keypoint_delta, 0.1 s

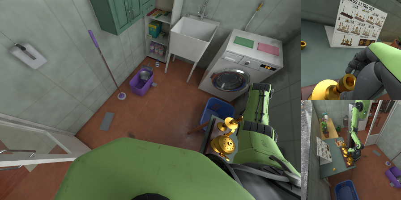R 608 630 204, -1 100 2, 28 3 -96, 36, tips 15 21 124, 25 72 126, 6 72 125, -10 41 58. Base. Camera 932, 0 88 48, 100 0 0

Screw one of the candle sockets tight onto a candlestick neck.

R499500498483501498523500507t500498500i499502500m500501500r500500506 B500500500
